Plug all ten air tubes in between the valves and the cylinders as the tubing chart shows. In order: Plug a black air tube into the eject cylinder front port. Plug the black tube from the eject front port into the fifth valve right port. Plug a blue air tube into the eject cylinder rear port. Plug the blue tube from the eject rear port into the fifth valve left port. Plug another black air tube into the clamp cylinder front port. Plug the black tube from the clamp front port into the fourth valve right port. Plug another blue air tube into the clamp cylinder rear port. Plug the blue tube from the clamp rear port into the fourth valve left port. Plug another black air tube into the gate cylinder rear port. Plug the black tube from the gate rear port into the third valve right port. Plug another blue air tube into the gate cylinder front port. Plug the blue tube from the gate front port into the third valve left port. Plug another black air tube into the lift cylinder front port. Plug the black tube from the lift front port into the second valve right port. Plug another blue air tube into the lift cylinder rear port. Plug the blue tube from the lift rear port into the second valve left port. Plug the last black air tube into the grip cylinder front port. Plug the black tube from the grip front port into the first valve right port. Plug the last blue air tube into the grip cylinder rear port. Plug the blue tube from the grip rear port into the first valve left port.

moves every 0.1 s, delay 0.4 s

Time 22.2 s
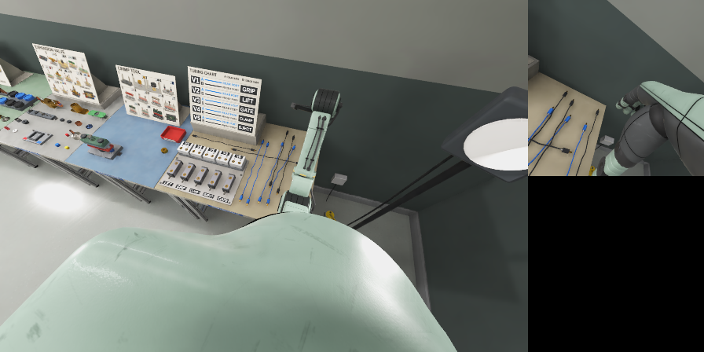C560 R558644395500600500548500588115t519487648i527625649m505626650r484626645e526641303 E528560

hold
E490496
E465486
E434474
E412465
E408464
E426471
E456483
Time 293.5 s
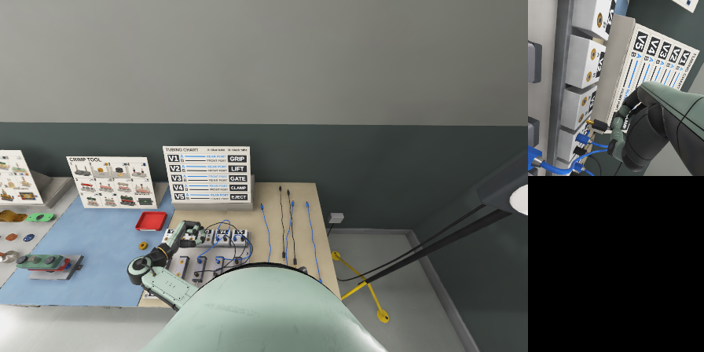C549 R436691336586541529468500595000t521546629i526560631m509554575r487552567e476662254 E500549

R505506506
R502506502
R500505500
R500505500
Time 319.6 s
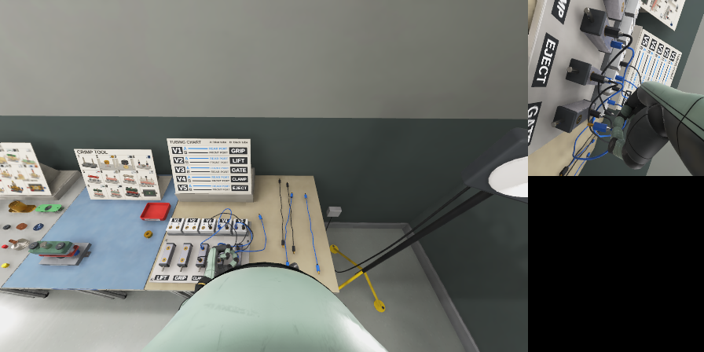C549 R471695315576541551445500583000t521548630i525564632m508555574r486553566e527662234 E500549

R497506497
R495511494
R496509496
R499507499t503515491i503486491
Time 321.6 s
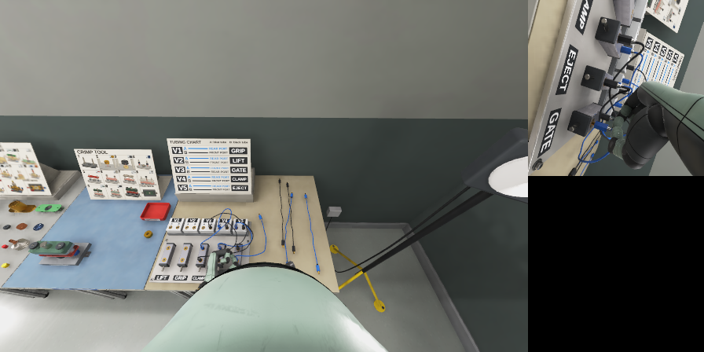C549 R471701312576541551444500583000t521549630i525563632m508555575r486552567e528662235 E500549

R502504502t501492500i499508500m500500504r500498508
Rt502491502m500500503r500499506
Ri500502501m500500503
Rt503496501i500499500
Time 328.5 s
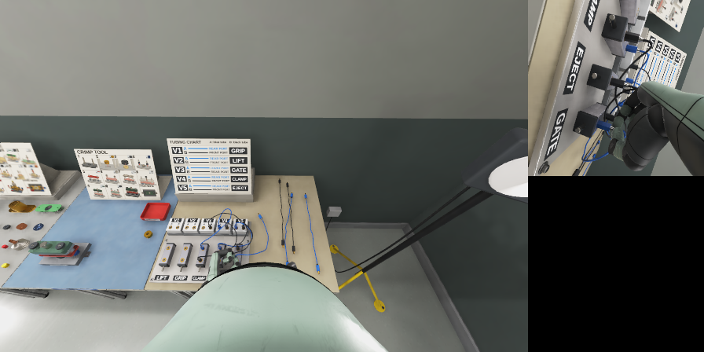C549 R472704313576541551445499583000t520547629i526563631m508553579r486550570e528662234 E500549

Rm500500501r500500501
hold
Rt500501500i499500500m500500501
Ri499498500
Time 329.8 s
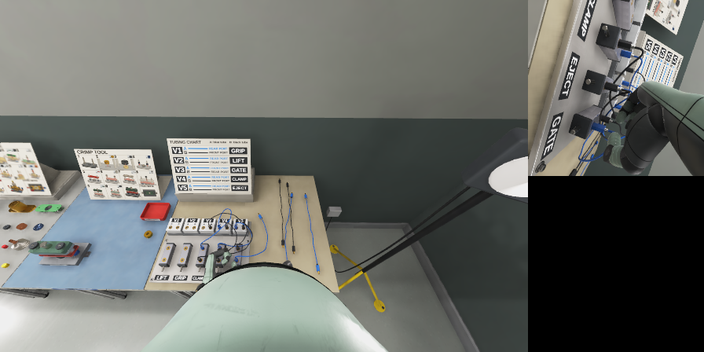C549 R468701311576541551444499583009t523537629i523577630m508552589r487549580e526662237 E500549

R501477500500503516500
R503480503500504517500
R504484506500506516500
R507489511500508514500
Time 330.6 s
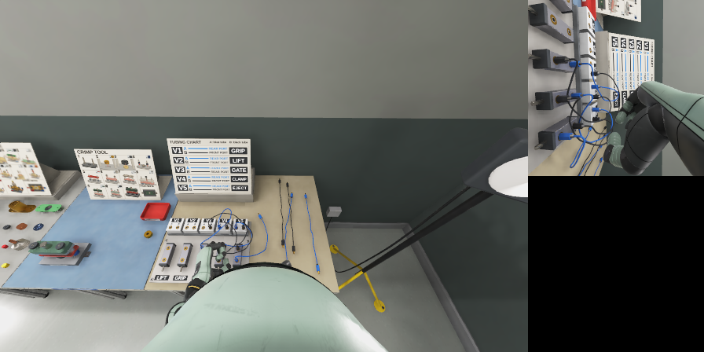C549 R465681309560565546454481587009t522537629i523577630m508552589r487549580e529662236 E500549

R514499520502513511500
R514499520502513511500
R514499520503513512500
R514499520504513512500
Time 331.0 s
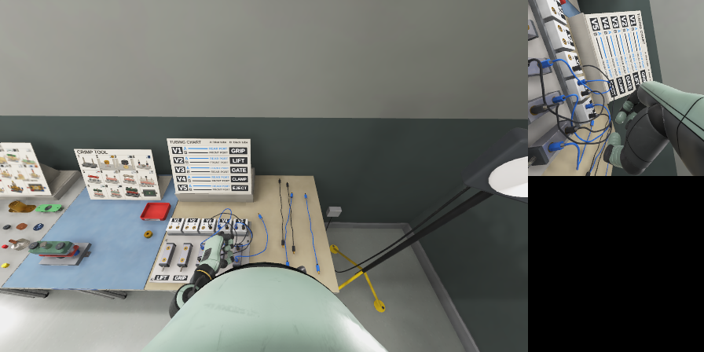C549 R470679316553577535475474593009t522537629i523577630m508552589r487549580e525662231 E500549

R514499521503513511500
R515499521504513511500
R515499522504513512500
R515499522504513512500
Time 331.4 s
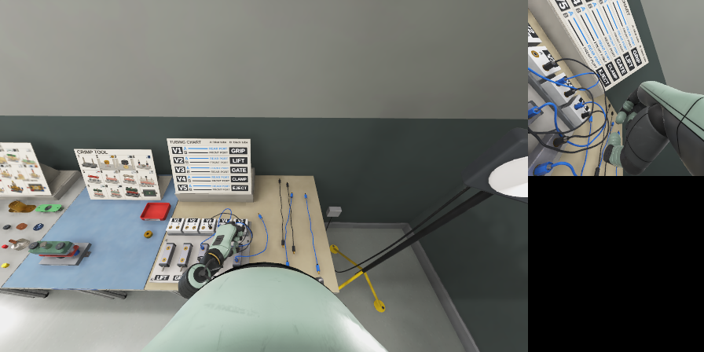C549 R476679324545585527500469595009t522537629i523577630m508552589r487549580e519663229 E500549

R516499523505513511500
R517499524506512511500
R517499524506512512500
R517499524506512512500
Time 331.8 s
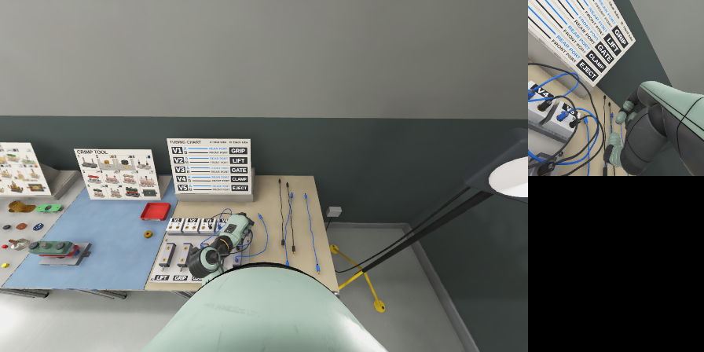C549 R482679333533591523525468591009t522537629i523577630m508552589r487549580e512664229 E500549

R517499525506512511500
R517500525506512511500
R517500526506512512500
R516503524505512512500
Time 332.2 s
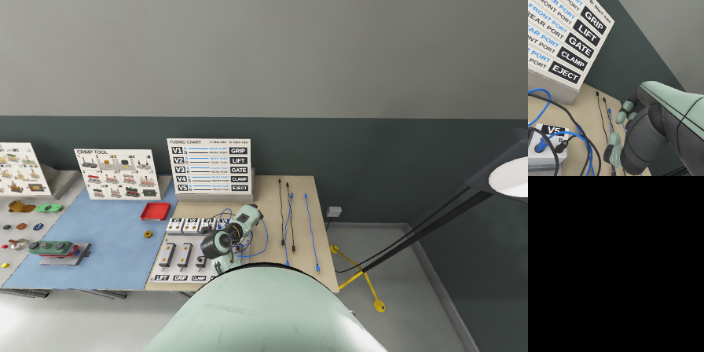C549 R489679344520595525548468582009t522537629i523577630m508552589r487549580e506665233 E500549

R515508522505511512500
R512519517503510513500
R508529511501510513500
R504538506500509513500
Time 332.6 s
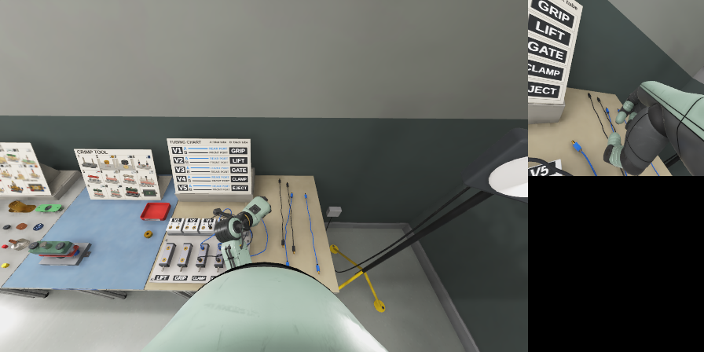C549 R496678355508595531568473568009t522537629i523577630m508552589r487549580e502666239 E500549

R501543502499508512500
R500544500498506509500
R499541500499504506500
R500535499
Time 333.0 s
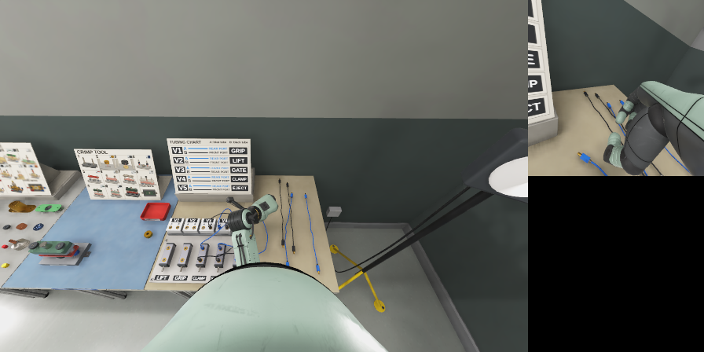C549 R501686363494594534582485555009t522537629i523577630m508552589r487549580e500666244 E500549

R500528499
R500519499500500500500
R500511499
hold
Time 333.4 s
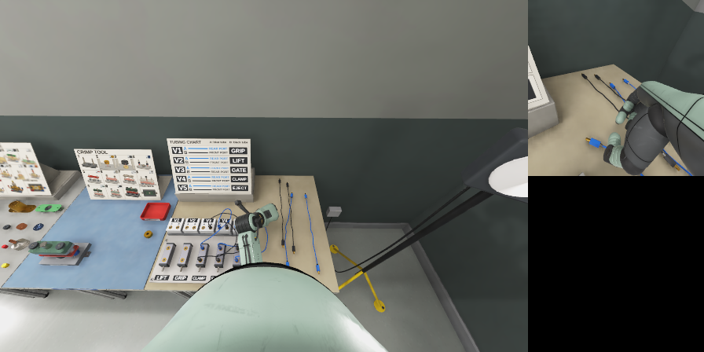C549 R501705364483593534588499547009t522537629i523577630m508552589r487549580e501666243 E500549

R500501500
hold
hold
R499505502
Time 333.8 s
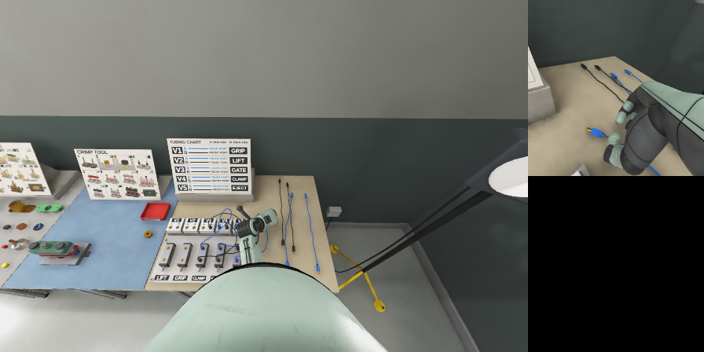C549 R501714364483593534588499547009t522537629i523577630m508552589r487549580e501666242 E500549

R498511503499499500500
R498515504
R498516504
R499514503
R500510501
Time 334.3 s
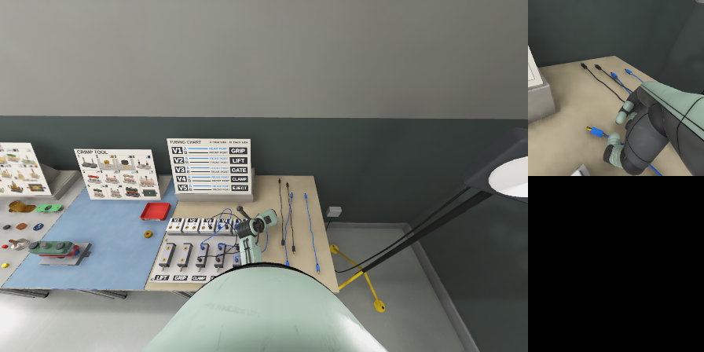C549 R500716364483593534588499547009t522537629i523577630m508552589r487549580e501666242 E500549

R500507500
R500505500
hold
hold
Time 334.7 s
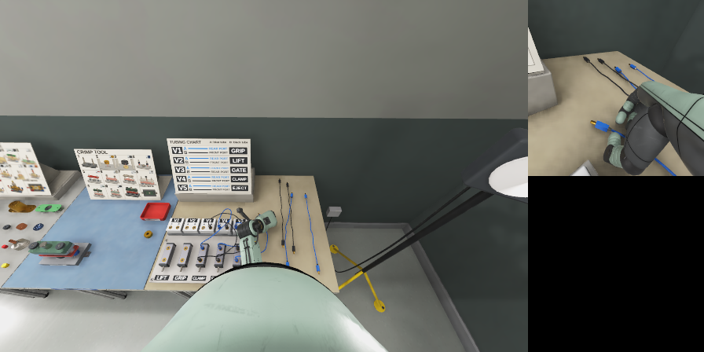C549 R500722365483593533588500547009t522537629i523577630m508552589r487549580e500666244 E500549

Ri500498500
Rt500504500i501495500
hold
R500501499i501495500
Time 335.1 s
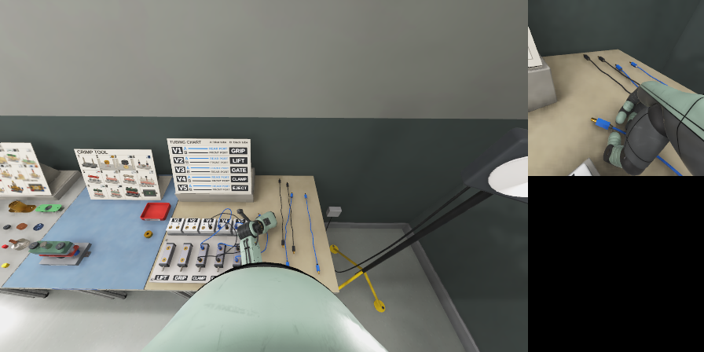C549 R500724366482593533588500547009t523537629i523577630m508552589r487549580e500666245 E500549

Ri500495500
R500501500i500495500
Rt499502500i500495500
Rt499503500i501495500
Rt499504500i500495500
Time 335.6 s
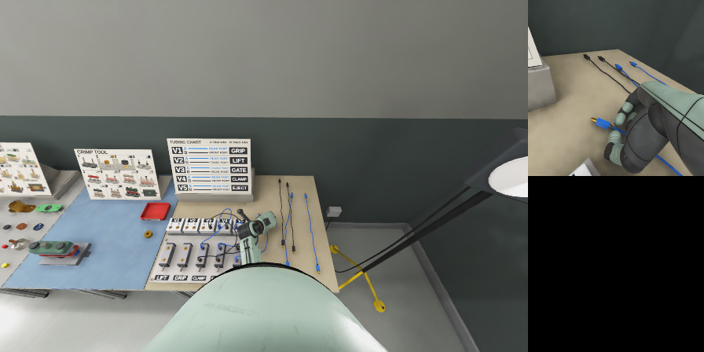C549 R500724366482593533588500547003t523540628i524572631m508553589r487549580e500666244 E500549

Rt500504501i501495500
Rt500504501i501495499
Rt500504500
Rt500501500i500499499
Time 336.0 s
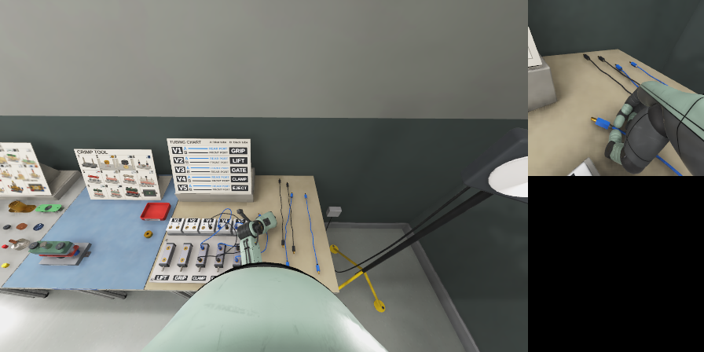C549 R500724366483593533588500547000t523542628i525566631m508553589r487549580e500666245 E500549

R500501500t500508496i501492495m500500498r500500498
Rt502516491i503484489m500500496r500500496
Rt503523486i505478484
R500500500m500500496r500500496
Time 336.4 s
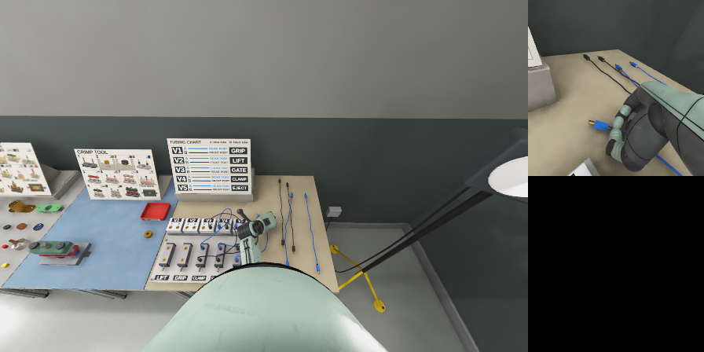C549 R500724366483593533588500547000t523545629i525563631m508553590r487549580e500666245 E500549

Rm500500496r500500497
Rm500500496r500500497
Rt502519489i504482487m500500496r500501497
R500498500t502515492i503486491m500500496r500501497
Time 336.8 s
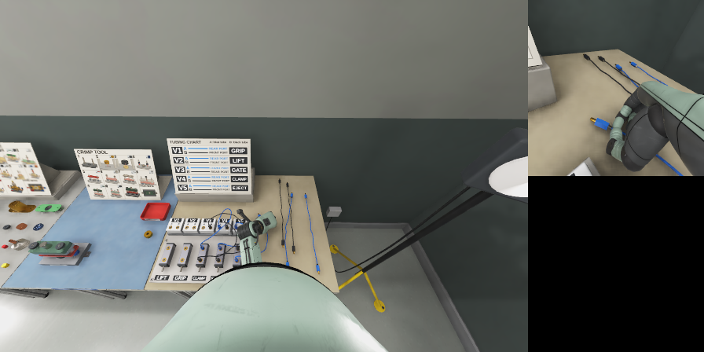C549 R500724365483593533588500547000t523546628i525561630m508553586r487549576e500666244 E500549

R500496500t501511495i502489494r500501497
R500493500m500500497r500501497
R500488500i502489493m500500497r500501497
R500480500m500501497
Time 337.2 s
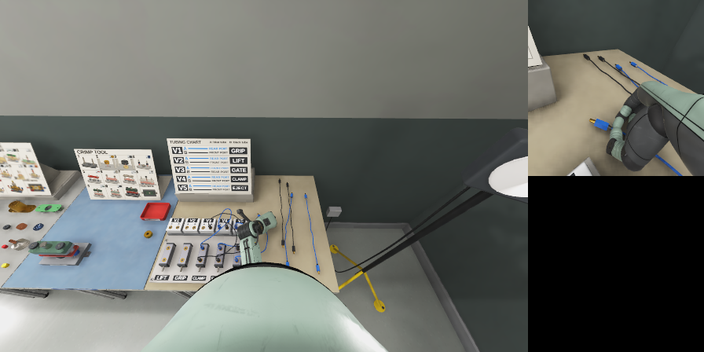C549 R500724365483593533588500547000t523546628i525561631m508553581r487549573e500666244 E500549

R499474500r500501498
R499471501t501513493i502487491
R500472501t501515492i502485490
R500479501t502517490i503483488
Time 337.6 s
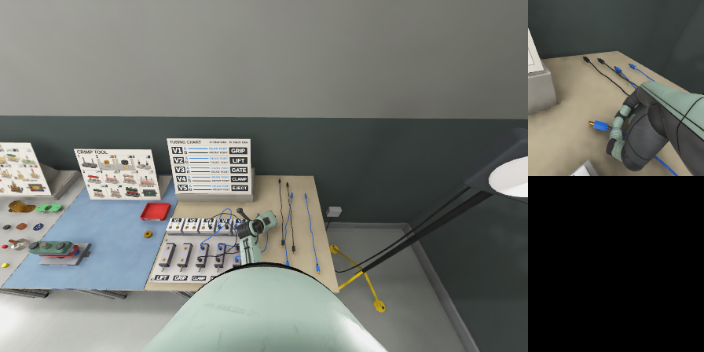C549 R500721365483593533588500547000t523546629i526562632m508553577r487550569e501666244 E500549

R501487500t503519488i504482486
Rt503518489i504482487
R500499500t502514492i503486490m500501499r500501499
Rt501511494i502489492
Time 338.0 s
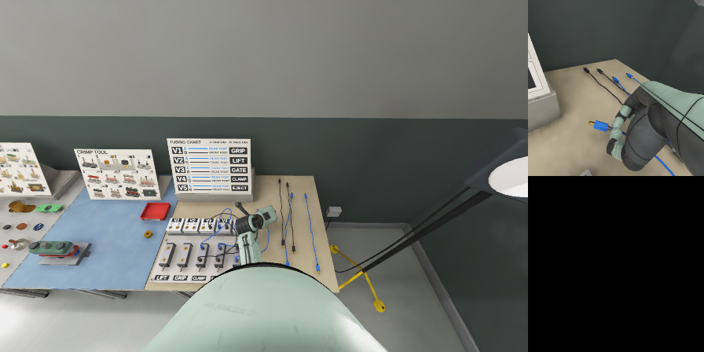C549 R499709365483593533588500547000t522546629i525562632m508554576r487551567e500666244 E500549

Rr500501500
Rr500500501
Rm500499501
Ri501488492
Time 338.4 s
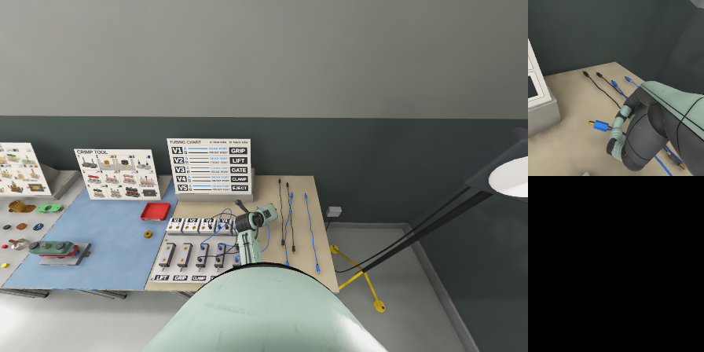C549 R500705365483593533588500547000t522546629i525562631m508554575r487552567e500666245 E500549

R500499500
R499496500500499499500
R499492499500497498500
R497485496500495495500
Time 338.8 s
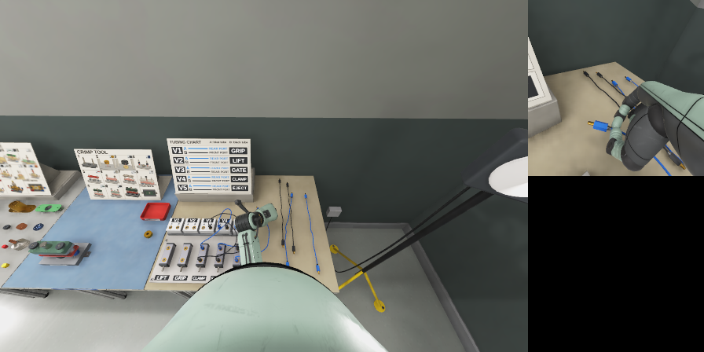C549 R500705365483593533588500547000t523546629i527562631m508555575r487552567e500666245 E500549

R495477494501493491500
R492468493502491488500
R489463491501490487500t501514492i502486490
R487465490500489487500t502516491i503484489
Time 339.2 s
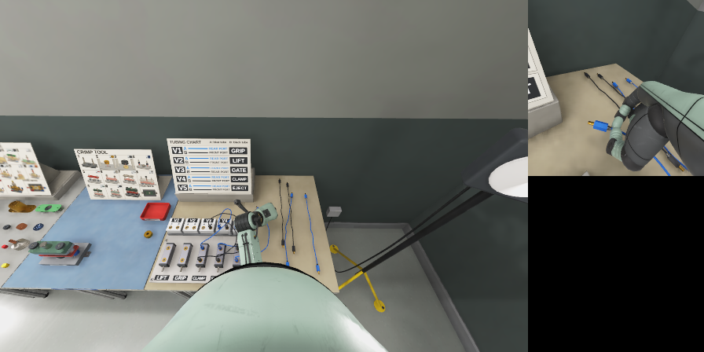C549 R499704365483593532587498549000t523546629i526562631m508554576r487552567e500666245 E500549

R485470491500489487500t502519489i503482487
R481477492499488487500t503521488i504480485
R476484492497488487500t503523486i505478483
R472490492497488487500
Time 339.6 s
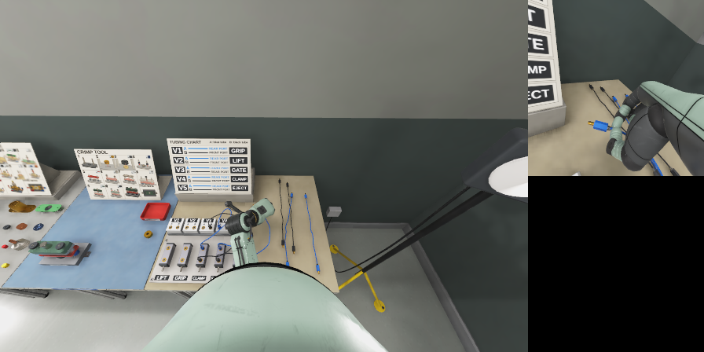C549 R496690362495594533578483560000t523546629i526562631m508554576r487552567e501666242 E500549

R470493491496487488500t503522486
R469494491496487488500
R468494491496488488500
R468495491496488487500
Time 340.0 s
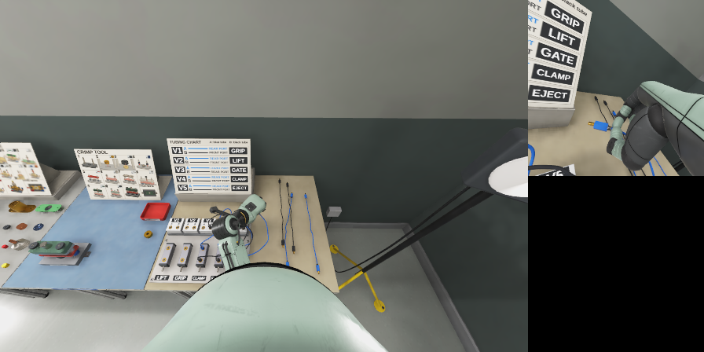C549 R489679358509594531562470573000t523547629i525562631m508554576r487552567e501666242 E500549

R467495491496488487500
R467494491496489487500
R467494490496489487500
R468496492496489486500
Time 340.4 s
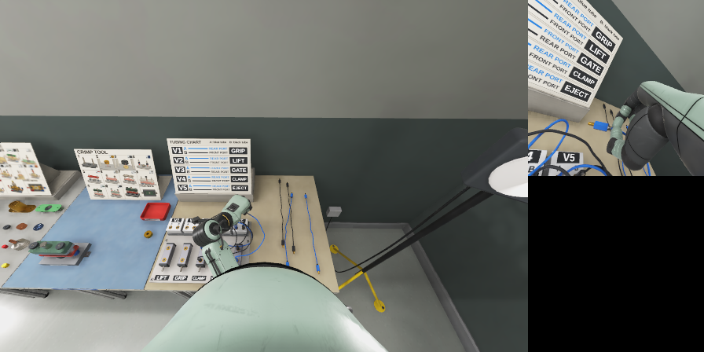C549 R475676354522593529540464584000t523547629i525562631m508554576r487552567e500666244 E500549

R469498494496491486500
R470501497496492486500
R472506499495494485500
R474509501494495484500
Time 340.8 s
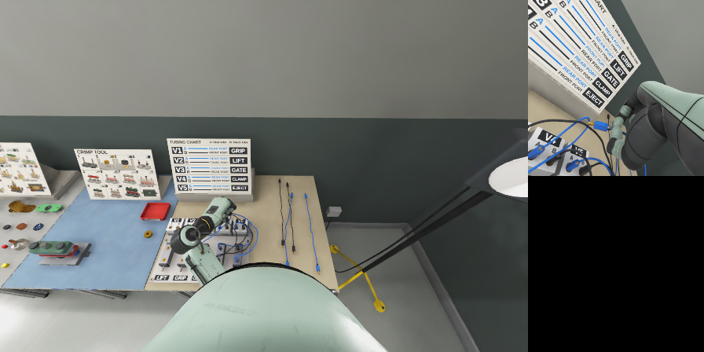C549 R461673350536588530516463591000t523547629i525562631m508554576r487552567e496666248 E500549

R475510503494496484500
R476511503494496484500
R478510503494497484500
R479510503494497484500t503520488i505480485
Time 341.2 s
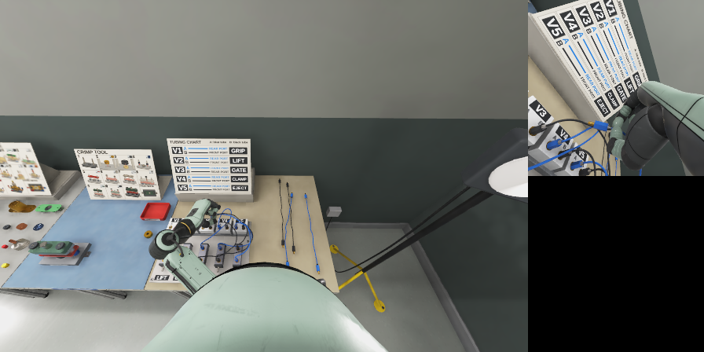C549 R449673348553580529497467594000t523547629i525562631m508554576r487552567e488664253 E500549

R479510503493497484500t503521486i505478483
R480509502493498485500t503522486
R482509502494498485500
R486512502495498487500
